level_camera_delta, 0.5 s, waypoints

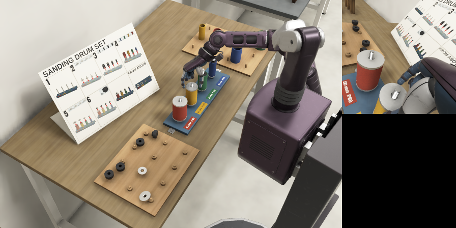R 76 1001 1045, 0 93 -37, -100 -3 -7, 34, tips 12 7 105, 13 70 105, 5 37 53, -9 36 47, -18 35 43. Base. Camera 1107, 0 74 67, 100 0 0

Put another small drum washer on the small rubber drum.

R500481499500500500504t500497500i500504500m500500508r500499506l501498506 B500500500
